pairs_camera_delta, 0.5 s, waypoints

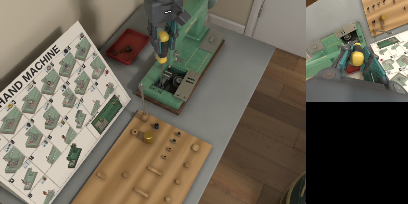R 25 -162 847, 1 58 82, -93 30 -20, 28. Base. Camera 840, -1 -57 -82

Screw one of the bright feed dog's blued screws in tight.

position x=-1 y=+0 z=+1 rotation rx=-0.1 ry=-5.5 rz=-7.9 grip=-28 | base forward=+0 left=+0 turn_left=+0.0
